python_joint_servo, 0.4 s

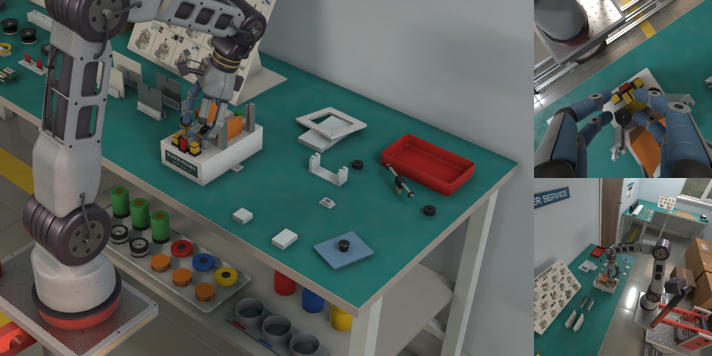R joints 5 8 111 11 80 -65, 682 12 119, -31 21 -93, 56 83 1, 30, tips 18 -23 147, 18 23 147, -18 23 147, -18 -23 147. Torso joints 156. Base. Camera -389 -1053 1100, 62 51 -59, 64 -76 2
arm.servo_j([0.093, 0.136, 1.943, 0.188, 1.404, -1.138])
arm.gripper.move(0.030)
arm.move_thumb(0.018, -0.023, 0.147)
arm.move_index(0.018, 0.023, 0.147)
arm.move_middle(-0.018, 0.023, 0.147)
arm.move_ring(-0.018, -0.023, 0.147)
torso.move(0.156)
base.move(0.000, 0.000, 0.000)

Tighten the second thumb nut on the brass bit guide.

arm.servo_j([0.040, 0.155, 1.917, 0.094, 1.441, -1.353])
arm.move_ring(-0.018, -0.024, 0.147)
